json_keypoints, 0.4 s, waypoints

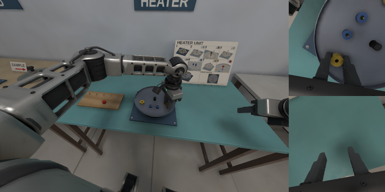R 450 -299 955, 57 4 -82, 6 -100 0, 45. L 469 4 878, 0 0 -100, 83 56 0, 25. Base. Head 17 44. Camera 119 24 1257, 69 21 -70, 29 -96 0
{"right": {"points": [382.0, -304.1, 1053.5, 448.3, -266.8, 955.1, 452.5, -332.1, 955.0]}, "left": {"points": [468.9, 4.6, 998.0, 487.4, 17.0, 878.0, 450.4, -8.1, 878.0]}, "base": [0.0, 0.0, 0.000], "head": [0.293, 0.770]}

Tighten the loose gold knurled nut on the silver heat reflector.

{"right": {"points": [381.7, -304.1, 1053.5, 448.1, -266.6, 955.1, 452.3, -332.3, 955.0]}, "left": {"points": [467.9, 4.3, 999.2, 492.5, 21.2, 879.2, 443.4, -12.8, 879.2]}, "base": [0.1, 0.0, 0.000]}
